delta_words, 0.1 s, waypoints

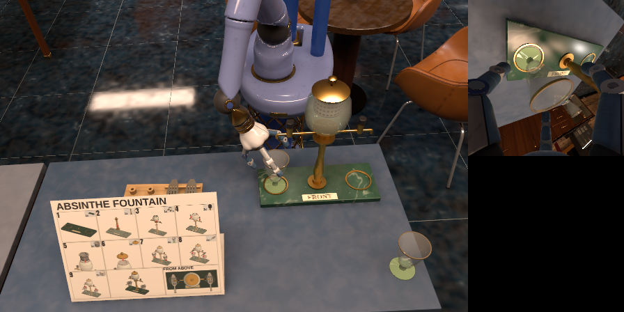R 68 928 828, 50 85 -13, 83 -52 -20, 124, tips 0 -70 147, 60 35 147, -61 35 146. Base. Camera 1065, -4 74 68, 100 5 0

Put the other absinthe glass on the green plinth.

R left 15 up 20 away 2 tipaway 0 open 1t500500500i501500500m500500500 B500500500
